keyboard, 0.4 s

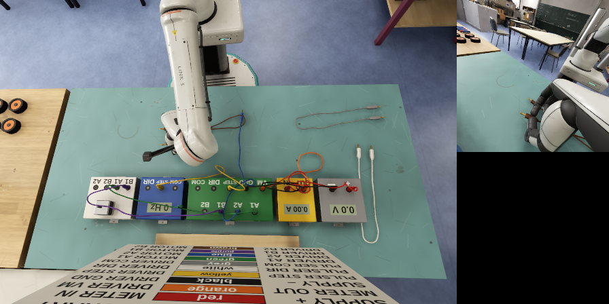R -230 750 290, -28 95 -9, -30 0 95, 0, tips 24 54 155, 26 78 157, 9 63 92, -14 59 82, -31 59 74. Base. Camera 774, -4 95 32, 100 5 0

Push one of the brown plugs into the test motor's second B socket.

> a4 r13 s1 k1 e1 l1 thumb 2 7 -4 index 1 -8 -3 little 0 -1 1
